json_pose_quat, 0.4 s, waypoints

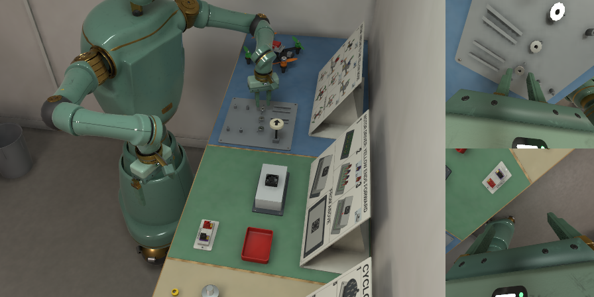R 539 -435 1067, 0 0 -100, 0 -100 0, 110. L 451 232 897, 0 0 -100, -68 -73 0, 31. Base. Camera 1234 -984 2006, -46 56 -68, 80 60 -4
{"right": {"position": [0.539, -0.435, 1.067], "rotation": [0.000, -1.000, 0.000, 0.001], "gripper": 0.110}, "left": {"position": [0.451, 0.232, 0.897], "rotation": [0.002, -0.931, 0.365, 0.002], "gripper": 0.031}, "base": [0.000, 0.000, 0.000]}

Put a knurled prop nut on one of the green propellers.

{"right": {"position": [0.539, -0.435, 1.066]}, "left": {"position": [0.450, 0.232, 0.872], "rotation": [0.002, -0.931, 0.366, 0.000]}}
